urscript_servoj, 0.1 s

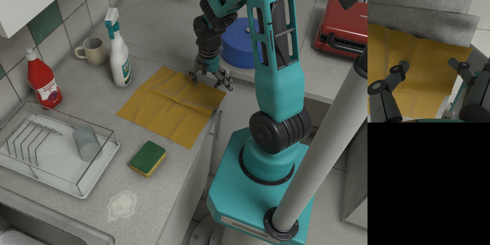R joints 36 19 134 0 27 134, 285 -195 38, -1 0 -100, -99 -16 1, 55, tips 0 -36 122, 19 85 110, 0 34 123, -19 86 108. Camera 47 579 833, 24 -58 -78, -92 -39 0
servoj([0.6267, 0.3377, 2.3462, 0.0085, 0.4626, 2.3460])
rq_move(122)
set_thumb([0.000, -0.036, 0.122])
set_index([0.019, 0.085, 0.110])
set_middle([0.000, 0.034, 0.123])
set_ring([-0.019, 0.086, 0.108])

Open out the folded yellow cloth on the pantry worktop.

servoj([0.6303, 0.3160, 2.3827, 0.0089, 0.4470, 2.2551])
rq_move(121)
set_index([0.019, 0.087, 0.108])
